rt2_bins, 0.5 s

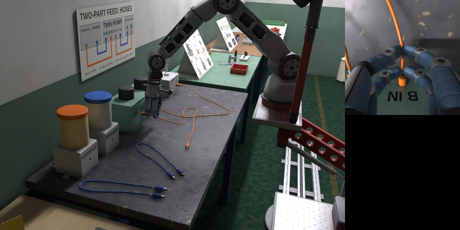R 815 293 58, 5 1 -100, -2 100 1, 0, tips 19 -7 148, 18 9 148, -18 9 146, -18 -10 146. Base. Camera 280 1585 654, 29 -87 -39, -94 -34 4

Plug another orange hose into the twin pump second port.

0 128 128 128 128 128 128 221 128 110 132 128 148 133 128 144 133 128 113 133 128 128 128
